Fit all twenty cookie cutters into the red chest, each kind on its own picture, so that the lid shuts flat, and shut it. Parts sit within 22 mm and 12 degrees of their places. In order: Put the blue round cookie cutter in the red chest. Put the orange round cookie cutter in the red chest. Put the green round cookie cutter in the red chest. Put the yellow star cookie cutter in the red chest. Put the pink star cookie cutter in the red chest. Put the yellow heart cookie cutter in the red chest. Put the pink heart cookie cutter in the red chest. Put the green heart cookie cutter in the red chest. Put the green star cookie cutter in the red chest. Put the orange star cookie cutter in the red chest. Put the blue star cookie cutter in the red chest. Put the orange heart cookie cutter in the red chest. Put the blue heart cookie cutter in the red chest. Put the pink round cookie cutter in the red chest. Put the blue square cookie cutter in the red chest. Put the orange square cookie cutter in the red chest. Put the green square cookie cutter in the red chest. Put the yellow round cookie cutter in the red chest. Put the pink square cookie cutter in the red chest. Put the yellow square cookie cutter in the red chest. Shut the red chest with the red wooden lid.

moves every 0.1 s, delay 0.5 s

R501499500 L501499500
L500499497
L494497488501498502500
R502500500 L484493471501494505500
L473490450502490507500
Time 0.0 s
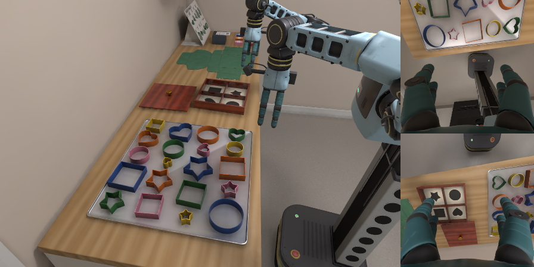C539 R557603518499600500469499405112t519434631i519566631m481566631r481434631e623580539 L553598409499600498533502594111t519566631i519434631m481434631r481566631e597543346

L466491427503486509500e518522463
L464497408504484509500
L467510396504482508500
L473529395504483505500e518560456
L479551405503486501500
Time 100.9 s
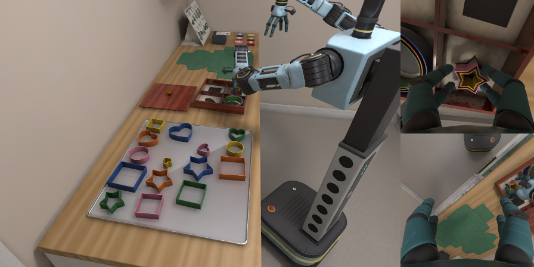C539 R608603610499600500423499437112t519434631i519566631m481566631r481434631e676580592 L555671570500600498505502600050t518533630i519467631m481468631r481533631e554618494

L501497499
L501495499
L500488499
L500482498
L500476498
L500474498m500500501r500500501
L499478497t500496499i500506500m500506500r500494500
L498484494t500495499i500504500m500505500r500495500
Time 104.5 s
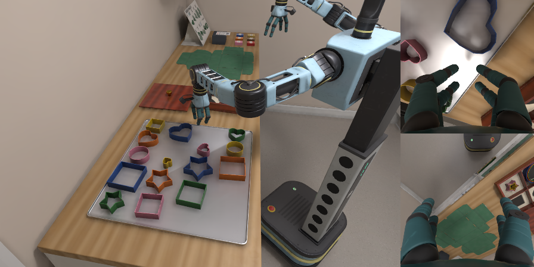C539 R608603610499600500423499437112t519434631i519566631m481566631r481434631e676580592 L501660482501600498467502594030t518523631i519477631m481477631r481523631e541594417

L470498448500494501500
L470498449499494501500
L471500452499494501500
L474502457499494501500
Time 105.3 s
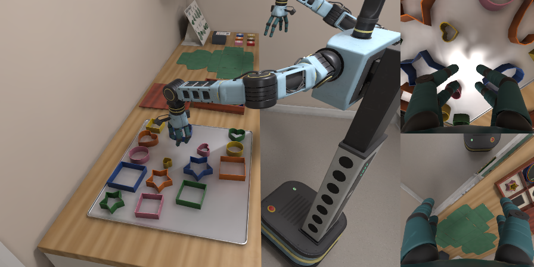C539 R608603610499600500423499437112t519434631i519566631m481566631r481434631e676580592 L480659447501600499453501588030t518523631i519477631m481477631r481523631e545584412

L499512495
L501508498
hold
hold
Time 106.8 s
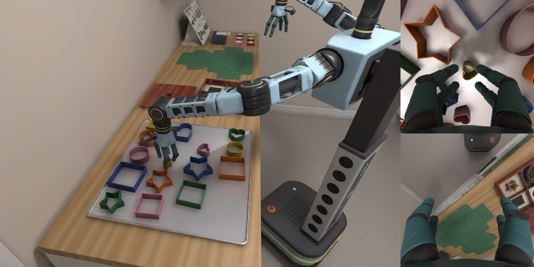C539 R608603610499600500423500437112t519434631i519566631m481566631r481434631e676580592 L469666430500600498447502585030t518523631i519477631m481477631r481523631e542592415

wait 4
L501501500500499500500
L501503500
L501507500
L501510500
L501512500
L501512500
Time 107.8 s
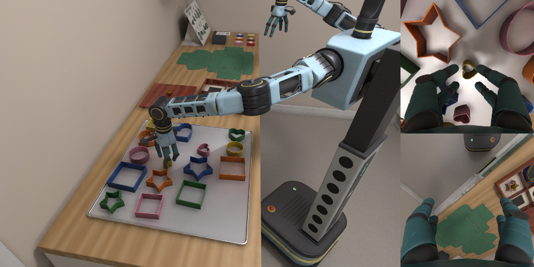C539 R608603610499600500423499437112t519434631i519566631m481566631r481434631e676580592 L469666431500600498447502585030t518523631i519477631m481477631r481523631e542592415

L502509499
L502507500
hold
hold
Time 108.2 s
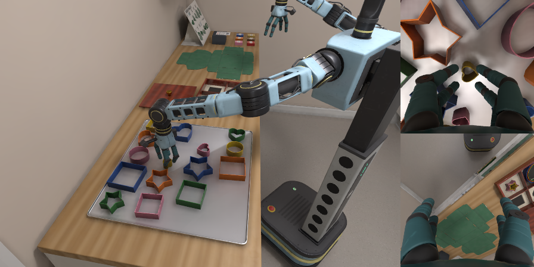C539 R608603610499600500423499437112t519434631i519566631m481566631r481434631e676580592 L469669431501600498446502584030t518523631i519477631m481477631r481523631e542593416

hold
Lt500495500i500505500m500506500r500495500
hold
Lt500495500i500505500m500506500r500495500
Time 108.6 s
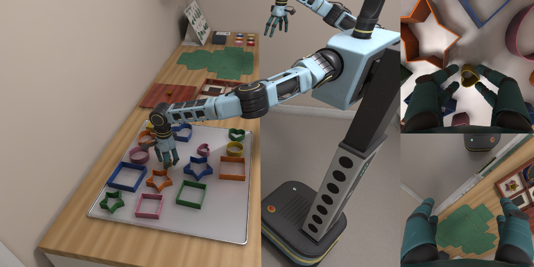C539 R608603610499600500423499437112t519434631i519566631m481566631r481434631e676580592 L469672431501600498446502584030t518523631i519477631m481477631r481523631e542595417

Lt500495500i500505500m500506500r500495500
Lt500495500i500505500r500495500
Lt500497499i500504499m500505498r500496499
Lt500494497i500509496m500510495r500491496
Lt500491496i500514494m500515493r500486494
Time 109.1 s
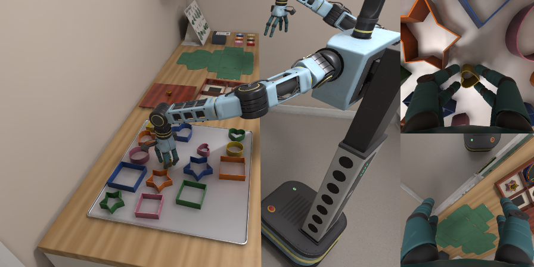C539 R608603610499600500423499437112t519434631i519566631m481566631r481434631e676580592 L469673431501600498446502584023t518520631i519480631m481481631r481520631e542596417

Lt500491496i500514494
Lt500494498i500510496m500510496r500490496
Lt500497499i500505498m500506498r500493497
hold
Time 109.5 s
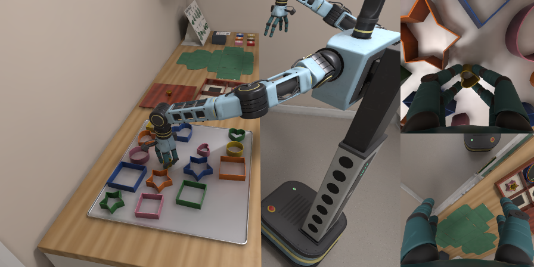C539 R608603610499600500423499437112t519434631i519566631m481566631r481434631e676580592 L469673431501600498446502584015t518515631i519484631m481485632r481515631e542596417

hold
L502497500
L502495499
L502488499
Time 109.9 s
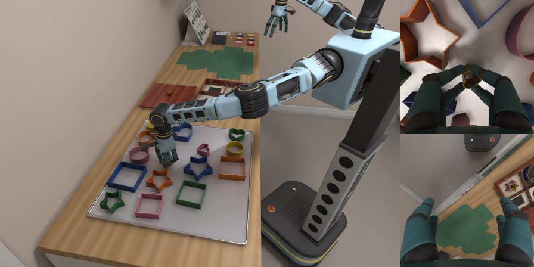C539 R608603610499600500423499437112t519434631i519566631m481566631r481434631e676580592 L469673431501600498446502584007t519512629i519489629m481490629r481512630e542596417

L502481500
L502474501
L502471501
L503472503500501500500
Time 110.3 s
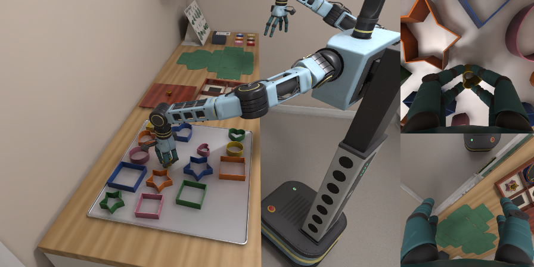C539 R608603610499600500423499437112t519434631i519566631m481566631r481434631e676580592 L469673431501600498446502584007t519512630i519489629m481489629r481512630e542596417

L504475505500503500500
L506483510501506500500
L508489515501509500500
L511495523500514499500
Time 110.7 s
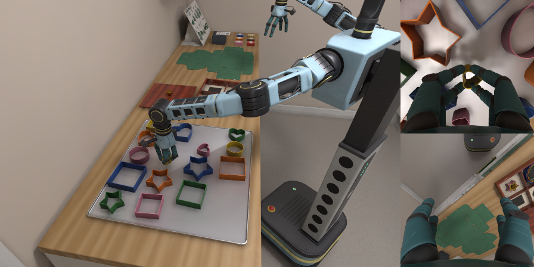C539 R608603610499600501423500437112t519434631i519566631m481566631r481434631e676580592 L469667431500600498446502584007t519512630i519489629m481489629r481512630e542593416

L513497528500517500500
L514498533500520500500
L515499535501521500500
L516499537501522500500
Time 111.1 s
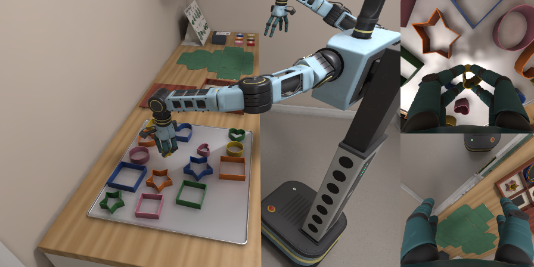C539 R608603610499600500423500437112t519434631i519566631m481566631r481434631e676580592 L470659432500600498449502586007t519512630i519489629m481489629r481512630e543589414

L516499537500522500500
L517499538500522500500
L517499537500522500500
L516498537501522500500
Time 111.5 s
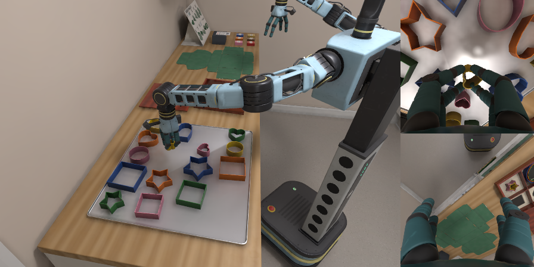C539 R608603610499600501423500437112t519434631i519566631m481566631r481434631e676580592 L473658441500600498466502594007t519512630i519489629m481489629r481512630e544588414

L516499538501522499500
L516499538500522499500
L517499538500522500500
L516499538500522500500
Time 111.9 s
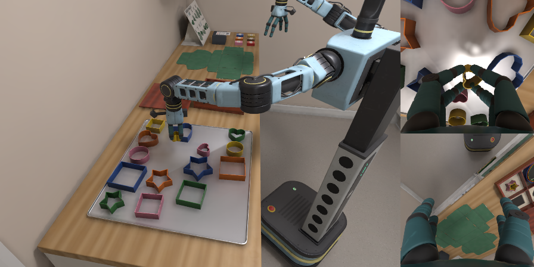C539 R608603610499600501423500437112t519434631i519566631m481566631r481434631e676580592 L478658454499600498492502600007t519512630i519489629m481489629r481512630e543590415

L516499538501522500500
L515499538501521500500
L515499538501521500500
L516499538500522500500
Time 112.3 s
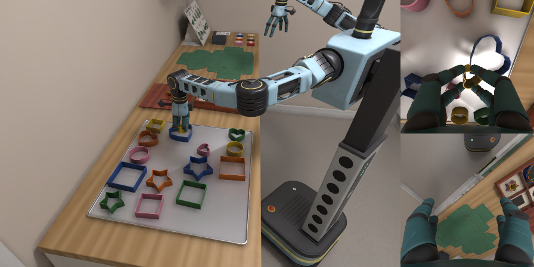C539 R608603610499600501423500437112t519434631i519566631m481566631r481434631e676580592 L483658468499600498518502598007t519512630i519489629m481490629r481512630e541594418

L517499537500522500500i501505499m501505499r501492497
L517500537500522500500
L517500537501522501500
L517499537501522500500i501505498m501506498r501493497
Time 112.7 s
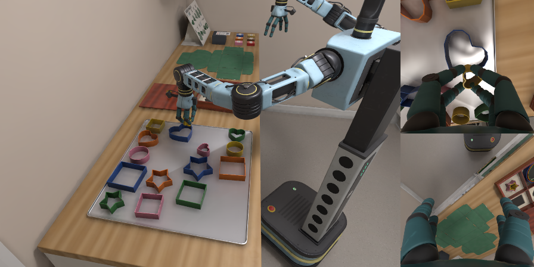C539 R608603610499600501423500437112t519434631i519566631m481566631r481434631e676580592 L488658481499600498543502590007t519512630i519489629m481490629r481512630e539600423

L517499537501522500500
L517499537500522500500
L516499537500522501500i501504498m501505498r501494497
L516499537500522501500t499497499i501504498m501505498r501494497
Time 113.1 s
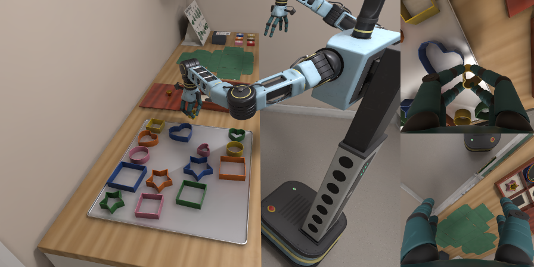C539 R608603610499600501423500437112t519434631i519566631m481566631r481434631e676580592 L493658494499600499565502576007t519512630i519489630m481489630r481512629e537605431

L516498537501522500500i501504498m501505498r501494497
L516499538501522500500i501505498m501505498r501493498
L516499538501522500500i501505498m501506497r501493497
L517499538500522500500i501505498m501506497r501493497
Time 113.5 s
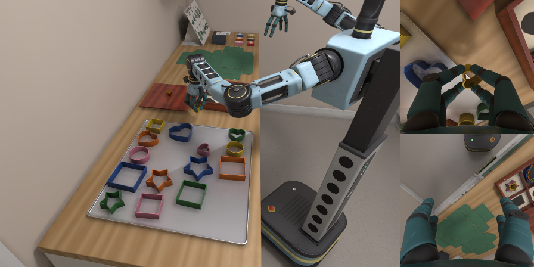C539 R608603610499600501423500437112t519434631i519566631m481566631r481434631e676580592 L498658507499600499583501556007t519512630i519489630m481489630r481512629e536609440

L517498538500522500500i501505498m501506498r501493497
L517498537500521501500i501505498m501506498r501493497
L516498536501521501500i501505498m501506498r501493497
L515498535501521501500i501505498m501506498r501493497
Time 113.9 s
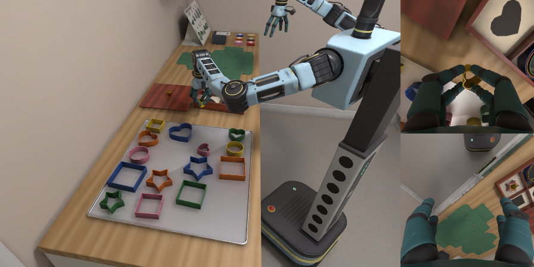C539 R608603610499600501423500437112t519434631i519566631m481566631r481434631e676580592 L503658520498600500595502533007t519512630i519489629m481489630r481512629e535612450

L514498533501520500500i501505498m501506498r501493497
L513498529501518500500i501505498m501506497r501493497
L511498523501514500500i501505498m501506497r501493497
L508500516500510501500i501505498m501506497r501493497
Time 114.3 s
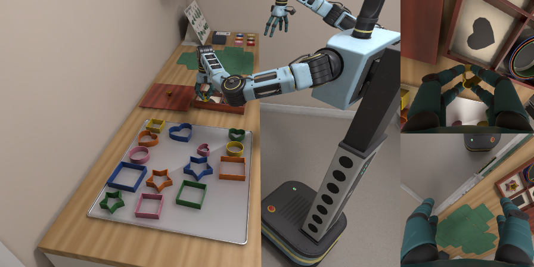C539 R608603610499600501423500437112t519434631i519566631m481566631r481434631e676580592 L509658534499600500600501507007t519512630i519489629m481489630r481512629e536612462

L505502510500507501500i501505498m502506498r501493497
L503503505i502505498m502506498r502493497
L502503502i502505498m502506498r502493497
L501504501i502505498m502506498r502493497
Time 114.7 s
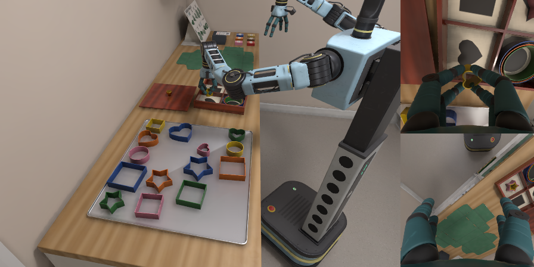C539 R608603610499600501423499437112t519434631i519566631m481566631r481434631e676580592 L513657546499600501598501483007t519512630i519489629m481489630r481512629e538611473

L501506500i502505498m502506498r502493497
L501507499i502505498m502506498r502493497
L502508499i502505498m502506498r502493497
L501506499i502505499m502506498r502493498
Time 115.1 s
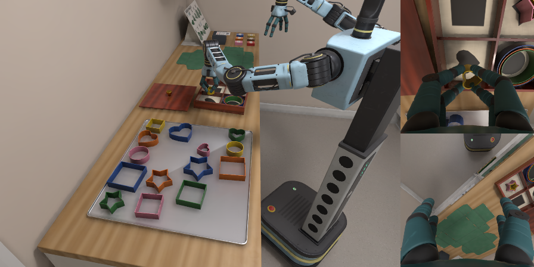C539 R608603610499600500423499437112t519434631i519566631m481566631r481434631e676580592 L515658550498600501596502473007t519512630i519489629m481489630r481512629e540610477

L501504499i502505499m502506498r502493498
Li502505498m502506498r502493497
Li502505498m502506498r502493497
Li502504498m502505498r502494497
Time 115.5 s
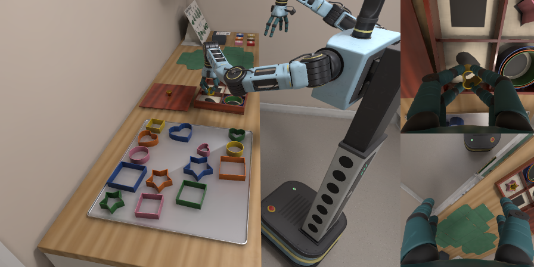C539 R608603610499600500423499437112t519434631i519566631m481566631r481434631e676580592 L515660551498600501596502472007t519512630i519489629m481489630r481512629e540611478

Li502504498m502505498r502494497
Li502504499m502505498r502495498
Li502504499m502505498r502494498
Li502505498m502506498r502494498
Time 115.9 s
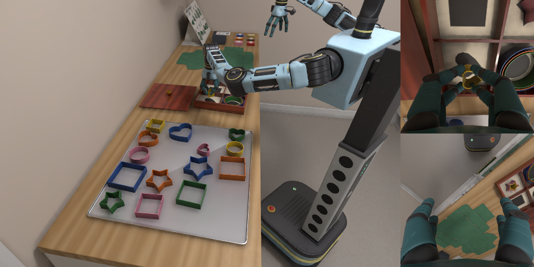C539 R608603610499600500423499437112t519434631i519566631m481566631r481434631e676580592 L515662551498600501596502472007t518512630i519489630m481489630r481511630e540612478

Li502505498m502506498r502494498
L501499498i502505498m502505498r502494498
Li502504498m502505498r502494497
Li502504498m502505498r502494497
Li502504499m502505498r502494498
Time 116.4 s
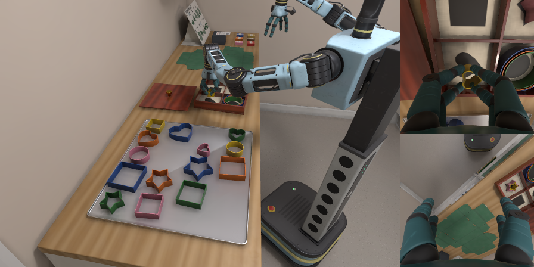C539 R608603610499600500423499437112t519434631i519566631m481566631r481434631e676580592 L515662551498600501596502473008t518512630i519488630m481489630r481512630e540612477

Li502504499m502505498r502494498
Li502505499m502506498r502494498
Li502505498m502506498r502494497
Li502504498m502505498r502494498
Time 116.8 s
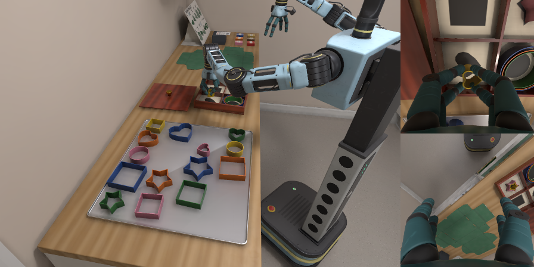C539 R608603610499600500423499437112t519434631i519566631m481566631r481434631e676580592 L515662551498600501596502473007t518512630i519489629m481489630r481511630e540612477

Li502504498m502505498r502494498
Li502504498m502505498r502495498
Li502504499m502505498r502495498
Li502504499m502505498r502494498
L500500499i502504499m502505498r502494498
L499501500500501500500i502504498m502505498r502494498
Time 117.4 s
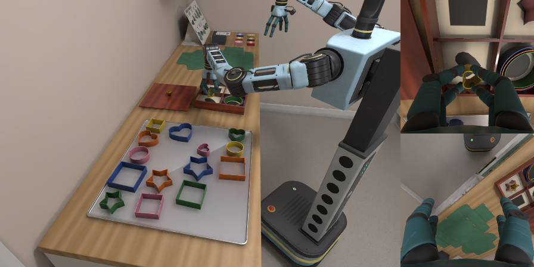C539 R608603610499600500423499437112t519434631i519566631m481566631r481434631e676580592 L515662551498600501596502473007t518512630i519489629m481489630r481512630e540612477

L498503500i502504498m502505498r502495498
L498505500i502504498m502505498r502495497
L499507499t499498499i502504499m502505498r502495498
L500509499i502504499m502505498r502494498
L501510499t499497499i502505498m502506497r502494497
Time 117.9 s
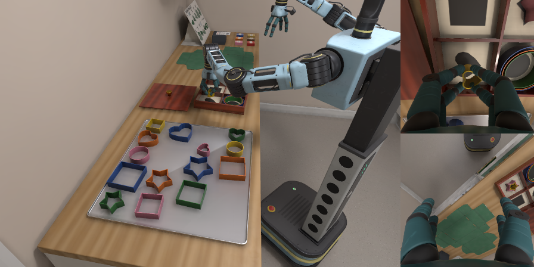C539 R608603610499600500423499437112t519434631i519566631m481566631r481434631e676580592 L515662551498600501596502473008t518512630i519488630m481489630r481511630e540612477

L501512499i502505498m502506497r502493497
L501512499i502505498m502506498r502494497
L501512499t500496499i502505498m502506498r502493497
L501510499i502505498m502506498r502493497
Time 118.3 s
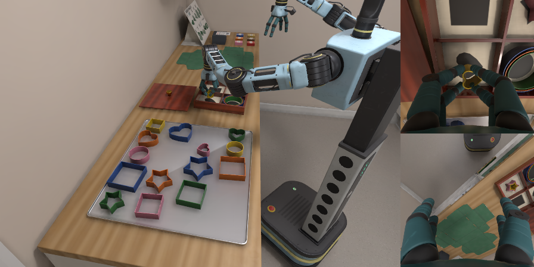C539 R608603610499600500423499437112t519434631i519566631m481566631r481434631e676580592 L514664551498600501596502472008t518512630i519488629m481489630r481512630e541612478

L501508499i502505498m502506498r502493497
L502505498i502505498m502506498r502493497
Lt499497499i502504499m502505498r502494498
Li502504499m502505498r502494498
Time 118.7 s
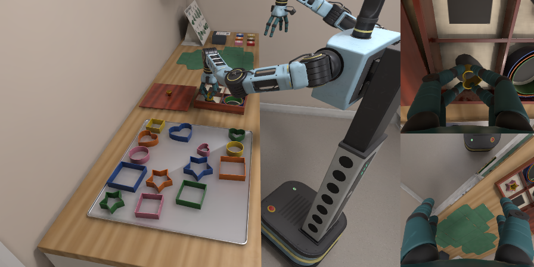C539 R608603610499600500423499437112t519434631i519566631m481566631r481434631e676580592 L514668551498600501596502472008t518513630i519489629m481489630r481512629e541613478

Li502504498m502505498r502495498
Li502504498m502505498r502495498
Lt499498499i502504498m502504498r502495498
Li502504498m502504498r502495498
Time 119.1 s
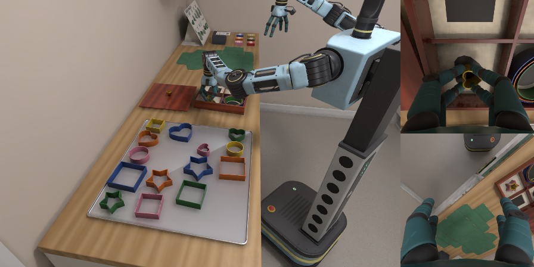C539 R608603610499600500423499437112t519434631i519566631m481566631r481434631e676580592 L514671551498600501596502472007t519512630i519489629m481489630r481512629e542614478

Li502504498m502505498r502495498
Lt500497499i502505498m502506498r502494498
Lt500496499i502505498m502507498r502494498
Li502506498m502507497r502494497
Lt499497499i502505499m502505498r502495498
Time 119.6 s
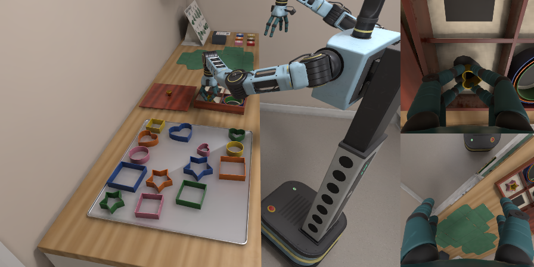C539 R608603610499600500423499437112t519434631i519566631m481566631r481434631e676580592 L515671551498600501596502472008t518512630i519488629m481489630r481511629e542614478

Lt500499499i501502499m501502499r501498499
Lt500501500i500499500m500499500r500501500
Lt500503500i500497500m500497500r500503500
Lt500504500i500497500m500496500r500503500
